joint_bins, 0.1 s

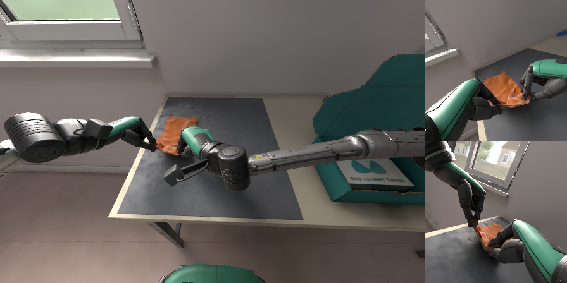R joints 100 30 -105 125 10 -56 105, 464 113 47, 25 44 -86, 83 36 43, 0, tips 16 39 126, 26 49 125, 8 49 127, -10 42 56, -22 42 51. L joints 2 68 9 140 57 -57 49, 461 200 71, 12 -37 -92, -99 7 -16, 0, tips 14 -40 126, 16 -53 126, 7 -45 62, -10 -43 56, -22 -42 51. Torso joints 158. Base. Head 3 34. Camera 191 5 394, 67 5 -74, 6 -100 -1

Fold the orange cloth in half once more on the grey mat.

130 127 131 128 135 126 128 0 128 128 128 128 128 128 128 128 128 128 128 128 128 128 128 132 129 127 128 129 126 130 0 128 128 128 128 128 128 128 128 128 128 128 128 128 128 128 128 128 128 128 128 128
